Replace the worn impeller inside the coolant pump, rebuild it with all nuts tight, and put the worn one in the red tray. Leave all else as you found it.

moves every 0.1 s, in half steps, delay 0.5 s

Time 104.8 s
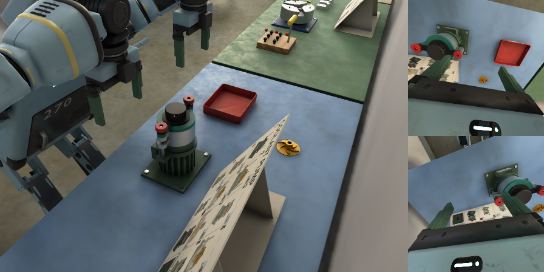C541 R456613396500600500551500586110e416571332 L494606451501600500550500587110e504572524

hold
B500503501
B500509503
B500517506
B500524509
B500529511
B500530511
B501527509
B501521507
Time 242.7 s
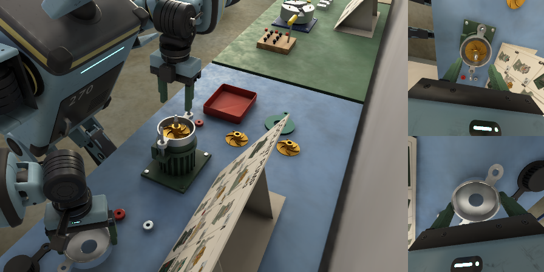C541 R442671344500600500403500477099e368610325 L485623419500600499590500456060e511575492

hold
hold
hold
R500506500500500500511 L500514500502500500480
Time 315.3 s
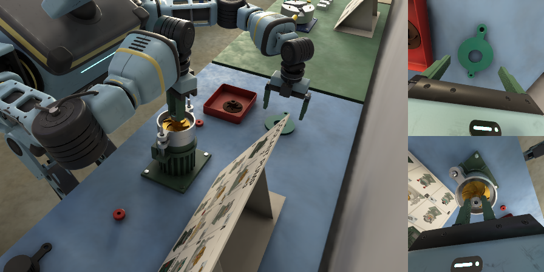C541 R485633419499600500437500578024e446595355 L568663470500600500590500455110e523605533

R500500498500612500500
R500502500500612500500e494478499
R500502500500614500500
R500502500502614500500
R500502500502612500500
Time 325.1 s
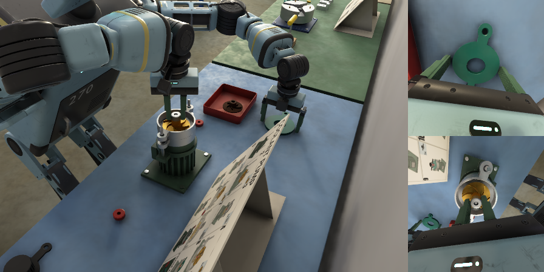C541 R484634418500600500400500499025e436564361 L567676471500600500590500455110e523610532

L500500500500500500490
L500500500500500500490
R500488500 L500488500500500500490
R500470500 L500472500
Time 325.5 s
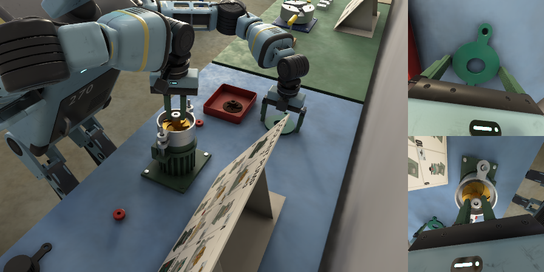C541 R484634418500600500400500504037e436563362 L567676471500600500590500456100e523610532

R488458488500498500500 L495446495
R472454471500496500500e469500466 L486426489
R452466449500496500500e455518440 L469416481
R437486429500494500500e444536422 L456414470
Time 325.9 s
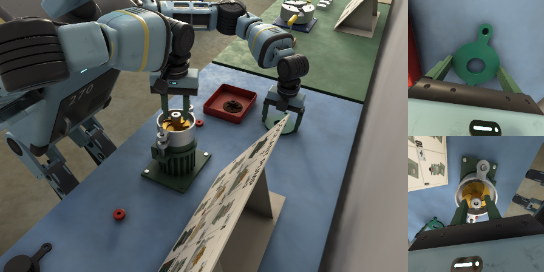C541 R484634418500600500400500504039e436563362 L567676471500600500590500456099e523610532

R430500419500494500500e430538419 L449416465
R428506419500494500500 L447416463
R428514421500492502500e420546432 L447418467e496458487
R430520423500492502500e419556438 L447418467e494456485
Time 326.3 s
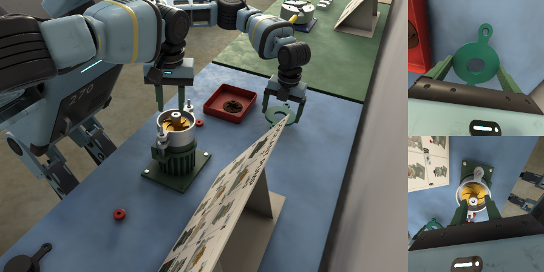C541 R481625414500600500400500502039e432562359 L565664469500600500590500456099e522606533

R432530424498494502500 L443420464e495460479
R432536424498494500500 L440424460e494460475
R433542426500492500500 L434432457
R435546428500492502500 L427446453
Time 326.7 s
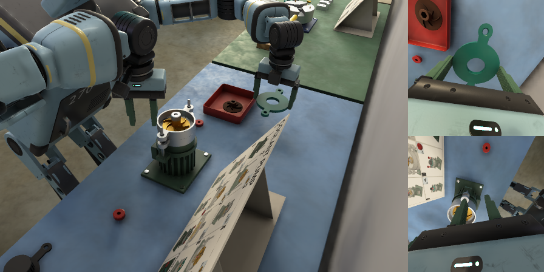C541 R463626396501600500400501497039e412572338 L553644461500600500590500456099e522595532

R437546429500494502500 L421462448
R435546428500494502500 L417480448e495478459
R435546426500494500500 L414492445e493478458
R435546428498494500500 L412498445
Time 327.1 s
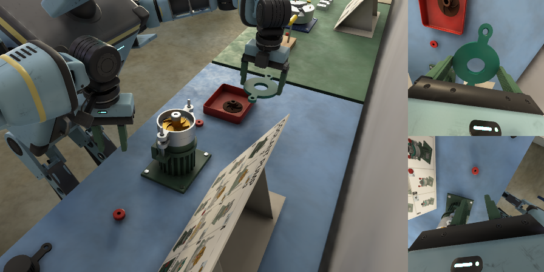C541 R450632382501600500400501492039e397580330 L542629454500600500590500456099e521588528

R435546428498494500500 L412500445
R435546428500492502500 L414502445
R435546426500492502500 L414504445e486486439
R435546428498494500500 L414506445e482484436
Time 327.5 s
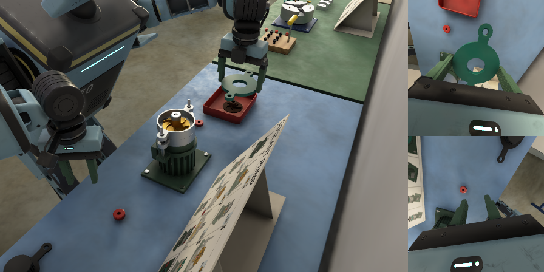C541 R435643364500600501401500487039e368597326 L522622442501600500590500456099e519581518

R440544433498494500500e424542544 L419504448e480488438
R445538440498494500500 L429502454e479488444
R459528455 L447502467
R474518471500498500500 L465500480
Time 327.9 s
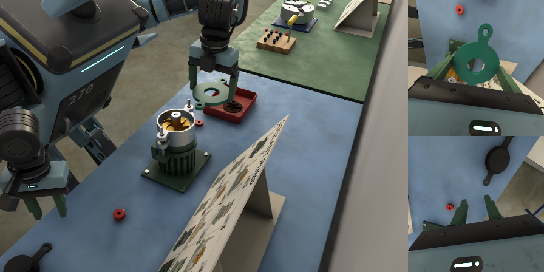C541 R422652351500600500402500482039e351607330 L505623432500600500590500456099e518580509

R488510486 L484502489
L495500495
hold
R500500500
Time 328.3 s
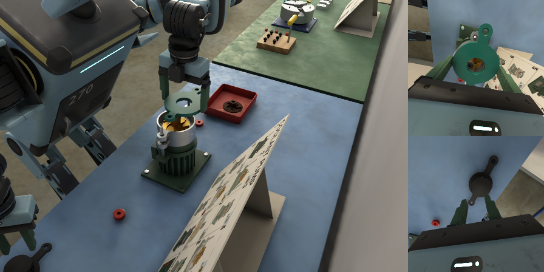C541 R409662337501600500403501478039e332616341 L488624420501600500590499456099e512576493

hold
hold
hold
R500500500500500500531 L500510502
R500502500 L499520504
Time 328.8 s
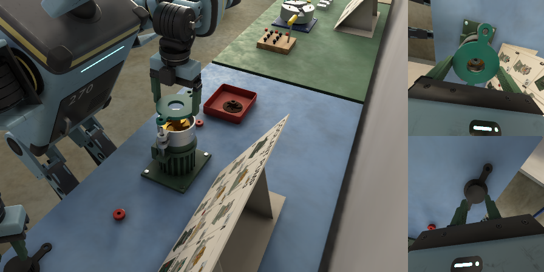C541 R407663335500600500403500477039e331617342 L485624419500600500590500456099e512576491

R500514500 L500526502
R500528502500500502500 L500526500
R500542502 L498528500
R502548500500498500500e502506500 L500528502
R500540500e498504502 L500522502500500502500
